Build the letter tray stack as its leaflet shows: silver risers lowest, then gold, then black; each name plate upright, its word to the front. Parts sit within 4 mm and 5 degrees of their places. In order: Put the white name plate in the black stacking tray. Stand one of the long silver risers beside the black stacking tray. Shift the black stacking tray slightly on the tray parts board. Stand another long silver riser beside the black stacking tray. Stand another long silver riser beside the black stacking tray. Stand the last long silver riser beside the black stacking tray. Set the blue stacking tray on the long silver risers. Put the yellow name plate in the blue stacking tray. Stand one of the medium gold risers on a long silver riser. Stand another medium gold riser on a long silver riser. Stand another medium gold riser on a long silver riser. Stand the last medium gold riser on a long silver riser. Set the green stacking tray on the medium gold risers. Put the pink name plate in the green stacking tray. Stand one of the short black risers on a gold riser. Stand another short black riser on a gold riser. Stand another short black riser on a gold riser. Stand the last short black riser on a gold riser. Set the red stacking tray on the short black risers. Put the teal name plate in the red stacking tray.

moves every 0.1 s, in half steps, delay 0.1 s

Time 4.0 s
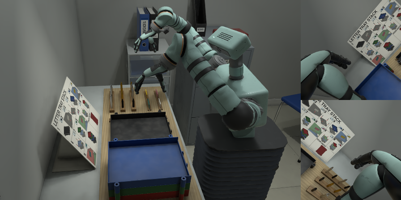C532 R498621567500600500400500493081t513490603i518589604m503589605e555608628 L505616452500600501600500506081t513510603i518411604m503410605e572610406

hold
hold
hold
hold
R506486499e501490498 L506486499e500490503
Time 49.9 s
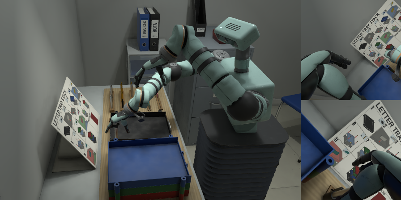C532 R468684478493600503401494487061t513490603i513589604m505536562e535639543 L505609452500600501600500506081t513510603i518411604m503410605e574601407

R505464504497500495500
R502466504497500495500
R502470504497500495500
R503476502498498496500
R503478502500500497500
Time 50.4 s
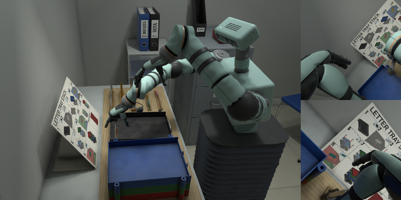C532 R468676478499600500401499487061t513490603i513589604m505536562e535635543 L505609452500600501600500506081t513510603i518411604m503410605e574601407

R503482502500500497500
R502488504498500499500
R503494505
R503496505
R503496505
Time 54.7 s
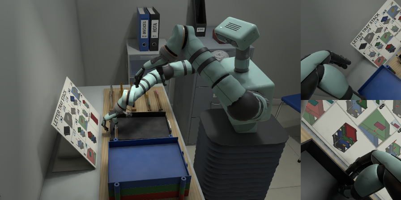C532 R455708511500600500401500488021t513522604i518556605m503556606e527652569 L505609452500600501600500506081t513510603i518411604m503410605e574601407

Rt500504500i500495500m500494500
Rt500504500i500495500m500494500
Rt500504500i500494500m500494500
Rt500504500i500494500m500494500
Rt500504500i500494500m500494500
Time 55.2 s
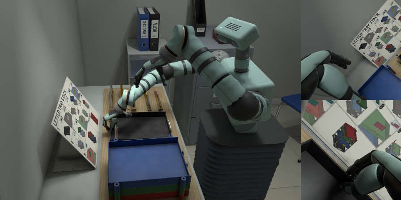C532 R455708511500600500401500488006t513529604i518548606m503547606e527652569 L505609452500600501600500506081t513510603i518411604m503410605e574601407

Rt499504500i500494500m500499499
Rt499505500i500499499
Rt500505500
Ri500499499m500498499
Rt501505498i499491498m500496499
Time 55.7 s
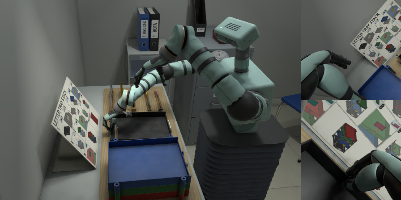C532 R455708511500600500401500488001t513534605i518547606m503547606e527652569 L505609452500600501600500506081t513510603i518411604m503410605e574601407

Rt501512495i499486496m500493497
Rt502517492i498483493m501491496
R504498501
R506498499m501493497
R507496498t500518492i494487494m500495497
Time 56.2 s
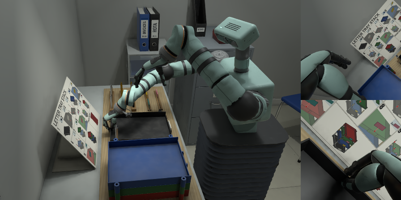C532 R455708510500600500401500489000t515533605i523542605m504544605e527652569 L505609452500600501600500506081t513510603i518411604m503410605e574601407

R507496498500498500500
R507496498
R506496499500498500500
R506496499
R506494499500498500500
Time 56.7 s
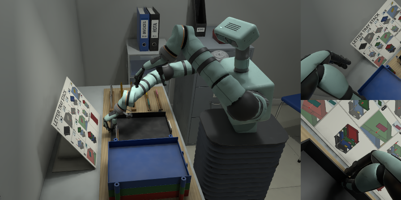C532 R455708509500600500401500487000t514534604i521543606m504544605e528652568 L504609452500600501600500506081t513510603i518411604m503410605e574601407

R506494499
hold
Rt502518492i495485493
hold
hold
hold
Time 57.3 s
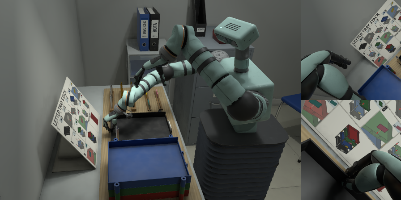C532 R455708509500600500401500487000t513534604i518544606m504545605e528652568 L505609452500600501600500506081t513510603i518411604m503410605e574601407

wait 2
R503496502
R503498502
R503500502
R503500502
R503498502
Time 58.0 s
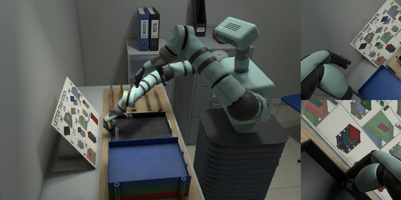C532 R455709509500600500401500487000t513534604i517544606m504545605e528653568 L505609452500600501600500506081t513510603i518411604m503410605e574601407

R503498502
R503500502
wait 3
R503498502
hold
R505500504i499486494m500495498
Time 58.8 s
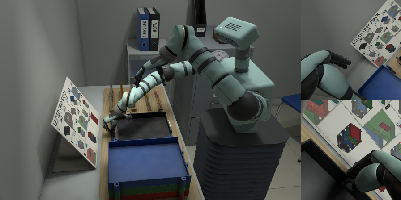C532 R455710509500600500401500487000t513534604i517544606m504545605e528653567 L505609452500600501600500506081t513510603i518411604m503410605e574601407

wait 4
Rt501509497i501492497m500497499
Rt501500500i501500500m500499500
Rt500499500i500501500m500501500
Rt500498500i499502500m500502500
Rt500498500i499502500m500503500
R503498502t500498500i499503500m500503500
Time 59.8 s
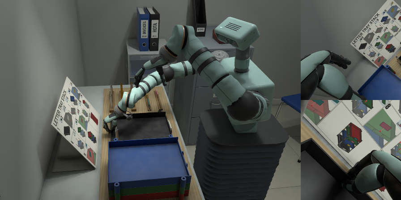C532 R455711509500600500401500487003t512531604i515546606m503547605e528654567 L505609452500600501600500506081t513510603i518411604m503410605e574601407

Rt500492500i500510499m500508500
Rt500487500i501514499m500513500
Rt500487500i502514499m500513500
Ri503509500
hold
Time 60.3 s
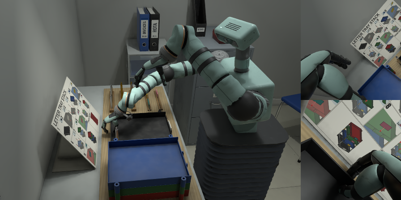C532 R455711509500600500401500487030t512518604i516561605m503561605e528654567 L505609452500600501600500506081t513510603i518411604m503410605e574601407

hold
Rt501499500
hold
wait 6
R503486502
R504476501
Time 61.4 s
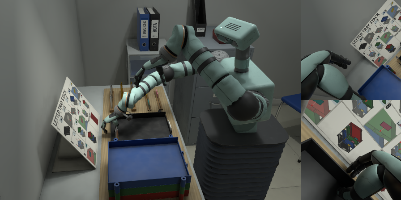C532 R455710509500600500401500487033t513517604i518562605m503562605e528653567 L505609452500600501600500506081t513510603i518411604m503410605e574601407

R504464501
R505454504
R503444512
R501438524
R498444547
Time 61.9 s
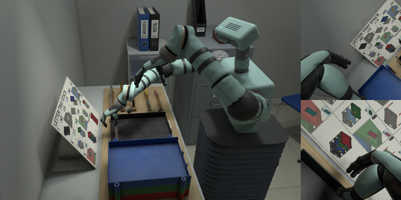C532 R455697511500600500401500487033t513517604i518562605m503562605e526647572 L505609452500600501600500506081t513510603i518411604m503410605e574601407

R497454572e493474563
R493460586
R490464589
R492466591
R492468591
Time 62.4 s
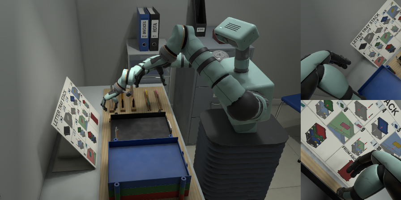C532 R453688531499600500401499487033t513517604i518562605m503562605e526642588 L505609452500600501600500506081t513510603i518411604m503410605e574601407

R491470592
R492474593
R492480593
R492490591
R492506578e514502537
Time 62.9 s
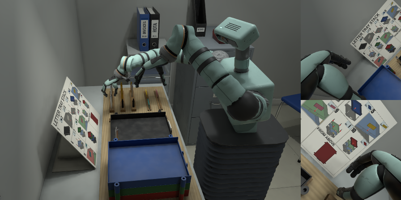C532 R450682559500600500401500486033t513517604i518562605m503562605e531640609 L505609452500600501600500506081t513510603i518411604m503410605e574601407

R493526563e511510524
R496540537
R503548512
R504548501
R504536498
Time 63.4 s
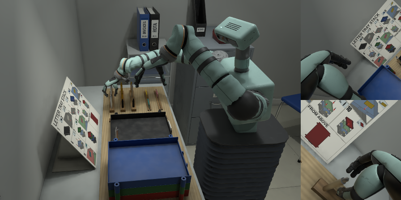C532 R449692568500600500401500487033t513517604i518562605m503562605e533643613 L505609452500600501600500506081t513510603i518411604m503410605e574601407

R506524499
R504514501
hold
hold
hold
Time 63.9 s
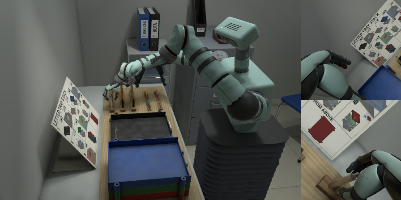C532 R449697567500600500401500487033t513517604i518562605m503562605e534647613 L505609452500600501600500506081t513510603i518411604m503410605e574601407

hold
R503498500
R502498497
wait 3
R503500500t500505500i500495500m500494500
R502506501t500511500i500489500m500488500
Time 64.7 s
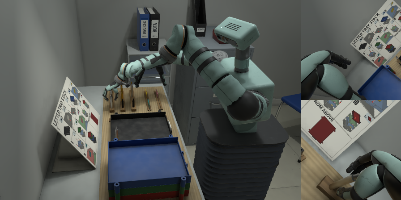C532 R449698567500600500401500487032t513517604i518562605m503562605e534647613 L505609452500600501600500506081t513510603i518411604m503410605e574601407

R502508501t500512500i500488500m500487500
R501506498t500510500i500489500m500494500
R501502498t500503500i500494500m500495500
R503500500t500503500
Rt500502499i500498499m500497499
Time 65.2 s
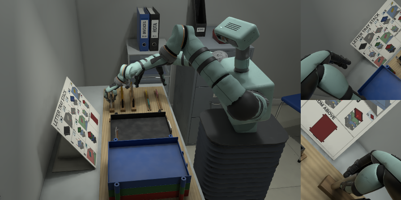C532 R449700567500600500401500487009t513528605i518549606m503550606e533648612 L505609452500600501600500506081t513510603i518411604m503410605e574601407

R502498501t500505498i500497498
Rt500506498m500498499
Rt500507498i500497499m500498499
Ri500497499m500497499
hold
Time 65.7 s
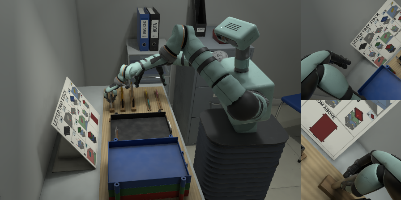C532 R449700567500600500401500487006t513530604i518548605m503549605e533648612 L505609452500600501600500506081t513510603i518411604m503410605e574601407

Ri499496499
Rm501496498
hold
hold
hold
hold
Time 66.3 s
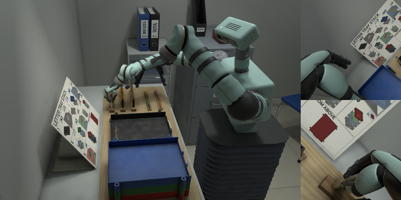C532 R449700567500600500401500487006t513530604i517547605m504548605e533648612 L505609452500600501600500506081t513510603i518411604m503410605e574601407

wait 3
R503490500
R504484501
R504474501
R503466500t501507498i500497499
R504456498
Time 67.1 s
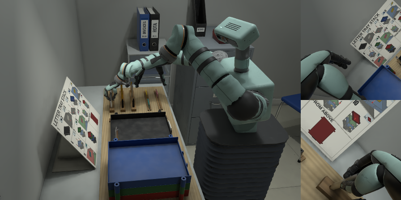C532 R449695567500600500401500487006t513530604i517547605m504548605e533646613 L505609452500600501600500506081t513510603i518411604m503410605e574601407

R507448491
R515452471
R523464452
R530480440
R530492437t500508498i500496499
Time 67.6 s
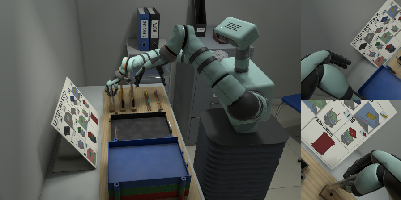C532 R453686557500600500401500487006t514530604i518547605m504548605e532641610 L505609452500600501600500506081t513510603i518411604m503410605e574601407

R528498443t500509497e490494474
R526500454i500495498
R521506468m500495498
R515514478
R507514491
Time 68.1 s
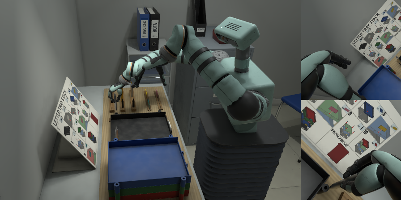C532 R459688545500600500401500487005t514530604i518547605m503548605e530641606 L505609452500600501600500506081t513510603i518411604m503410605e574601407

R503510500
hold
hold
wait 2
R500498500502500501500
R500500500502500504500
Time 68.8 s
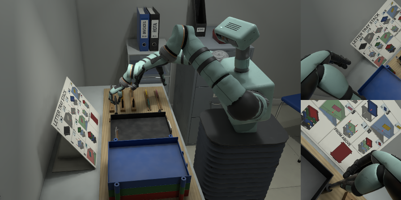C532 R459689545500600500401500487005t514530604i518547605m503548605e530642605 L505609452500600501600500506081t513510603i518411604m503410605e574601407

R500500500502500504500
hold
R503500500
R503502500
R502502501
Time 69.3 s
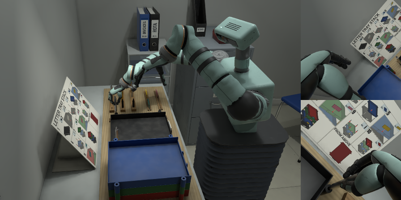C532 R458690545498600501401498487005t514530604i518547605m503548605e530643605 L505609452500600501600500506081t513510603i518411604m503410605e574601407

R502502501
R503502502
R503504502
R503504500
R501504498
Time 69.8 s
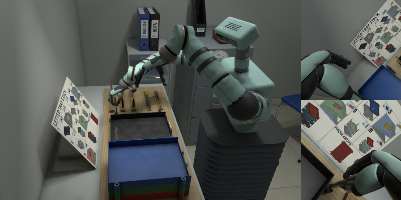C532 R458692545498600501401498487005t514530604i518547605m503548605e530644605 L505609452500600501600500506081t513510603i518411604m503410605e574601407

R502504501
R502504501
R503504500
R503504500
R503502500
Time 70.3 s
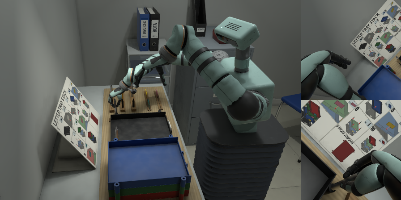C532 R458694545498600501401498487005t514530604i518547605m503548605e530645605 L505609452500600501600500506081t513510603i518411604m503410605e574601407

hold
hold
R503500502
R503502502
R502504501
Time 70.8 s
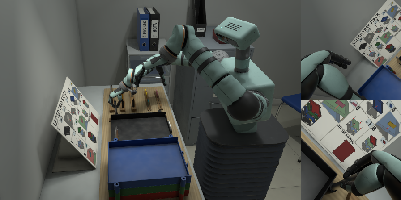C532 R458695545498600501401498487005t514530604i518547605m503548605e530645605 L505609452500600501600500506081t513510603i518411604m503410605e574601407

R502504501
hold
R502504501t499509497i499497499
hold
hold
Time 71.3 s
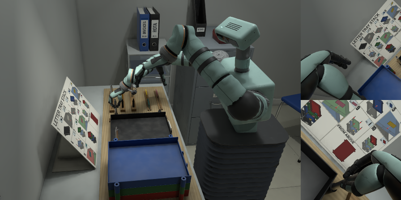C532 R458695545498600501401498487004t513530604i518546604m503548605e530645605 L505609452500600501600500506081t513510603i518411604m503410605e574601407

hold
R502502501
R502498501
R504496501
R504496501
R502494501
R502492501
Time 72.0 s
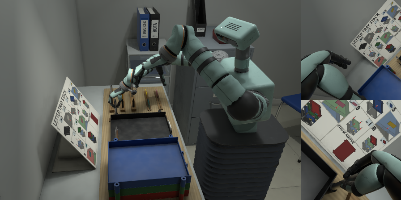C532 R458695545498600501401498487005t513530604i517547605m503548605e530645605 L505609452500600501600500506081t513510603i518411604m503410605e574601407

R504492501
hold
hold
hold
hold
R502500501t500504499i500498500m500497499
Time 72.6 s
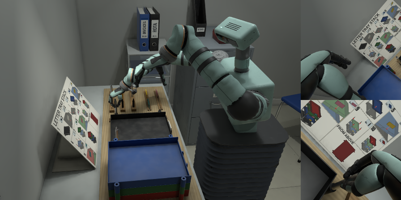C532 R459694545498600501401498487005t513530604i517547605m503548605e530645605 L505609452500600501600500506081t513510603i518411604m503410605e574601407

R502502501t500499500i500499500m500499500
Ri500501500m500501500
Rt500499500i500502500m500502500
Rt500499500i500503500m500503500
R503498502t500497500i500504500m500503500
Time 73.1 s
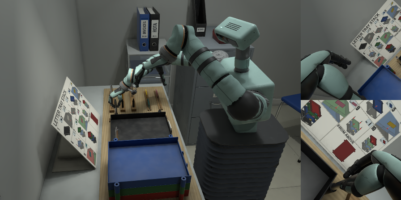C532 R458695545498600501401498487008t513528604i518548605m503550606e530645605 L505609452500600501600500506081t513510603i518411604m503410605e574601407

Rt500491500i500510500m500510500
Rt500489500i500512500m500511499
hold
Rm501504500
hold
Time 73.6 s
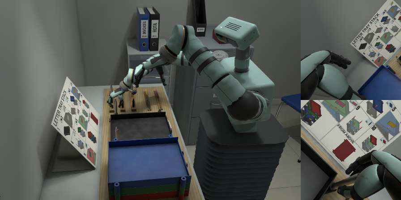C532 R459695545498600501401498487031t513518604i518561605m503562605e530645605 L505609452500600501600500506081t513510603i518411604m503410605e574601407

Ri500501500
R503488500
R503478500
R502468501
R503458502
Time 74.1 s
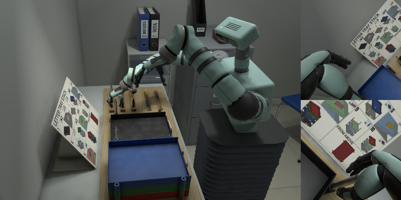C532 R458692545498600501401498487033t513517604i518562605m504562605e530643605 L505609452500600501600500506081t513510603i518411604m503410605e574601407

R503448502
R502440504
R497444523
R491454547
R486474566
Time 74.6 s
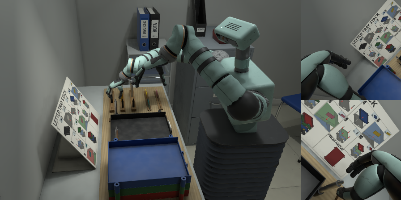C532 R458678548498600501401498487033t513517604i518562605m504562605e531637608 L505609452500600501600500506081t513510603i518411604m503410605e574601407

R482490578
R480496586498500499500
R480498586e515500530
R480498586
R481496585
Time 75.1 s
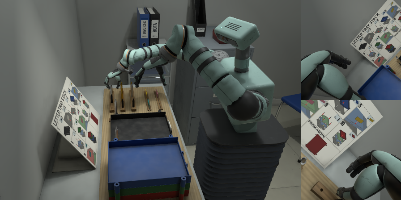C532 R452677570499600500401499486033t513517604i518562605m504562605e536637618 L505609452500600501600500506081t513510603i518411604m503410605e574601407

R480498586
R477500587498500499500
R478512579
R483526566
R493546541
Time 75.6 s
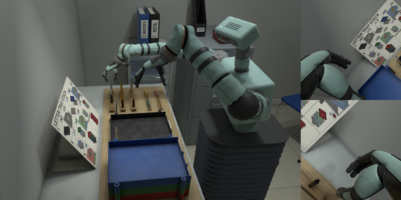C532 R446679593500600499401500486033t513517604i518562605m504562605e539640622 L505609452500600501600500506081t513510603i518411604m503410605e574601407

R500560516
R503558502
R504550498
R504540501
R504532501
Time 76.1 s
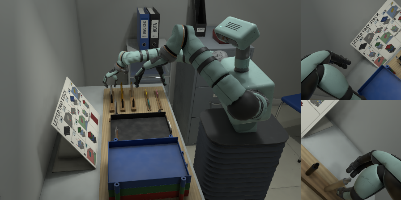C532 R445694597500600500401500486033t513517604i518562605m504562605e539647622 L505609452500600501600500506081t513510603i518411604m503410605e574601407

R503520500
R503512500
hold
hold
hold
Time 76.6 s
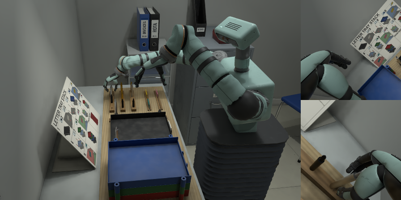C532 R445699597500600500401499486033t513517604i518562605m504562605e539649622 L505609452500600501600500506081t513510603i518411604m503410605e574601407

hold
R501500498t500502500i500498500m500497500
Rt500508500i500493500m500491500
R501500498t500511500i500489500m500488500
Rt500511500i500489500m500489499
Rt500508500i500495500m500494499
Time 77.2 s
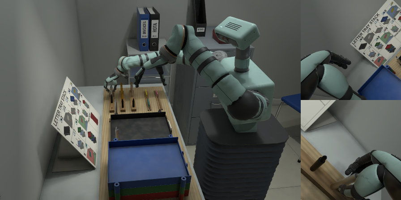C532 R445700597500600500401500486014t513526604i518553605m504551605e539650621 L505609452500600501600500506081t513510603i518411604m503410605e574601407

Rt500503500i500495500m500497500
Ri500498500m499500500
Rt500502499i500497499m500499499
Rt500507498i500496499m500498499
Rt500505498i500498499m500499499
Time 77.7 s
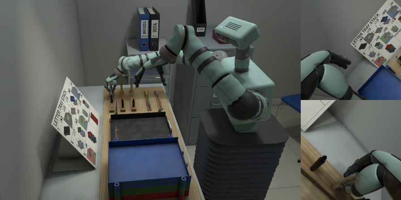C532 R445700597499600500401499486008t513528604i518549605m503549605e539650621 L505609452500600501600500506081t513510603i518411604m503410605e574601407

Rt500503499m500499500
Rt501503499
Rt501505499i499497499
hold
Ri500496499m500497499
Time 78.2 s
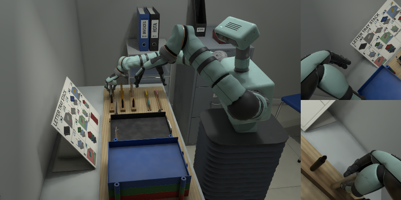C532 R445700597499600500401499486007t513530604i517550605m503549605e539650621 L505609452500600501600500506081t513510603i518411604m503410605e574601407

Rt500505498i500495499
hold
Rt500506498
hold
hold
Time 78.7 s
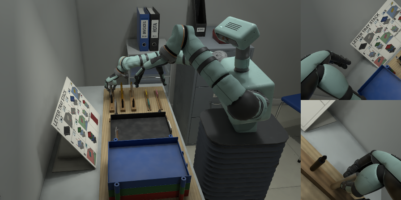C532 R445700597499600500401499486007t513529604i518549605m503548605e539650621 L505609452500600501600500506081t513510603i518411604m503410605e574601407

R503490500
R503484500
R504474498
R504466498
R504454498e494476498
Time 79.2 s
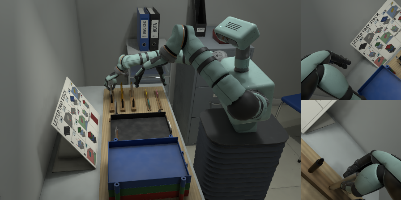C532 R445695597499600500401499486007t513529604i518549605m503548605e539648622 L505609452500600501600500506081t513510603i518411604m503410605e574601407

R503444500e492470497
R503434500
R504426495
R518426481501500498500
R533436462
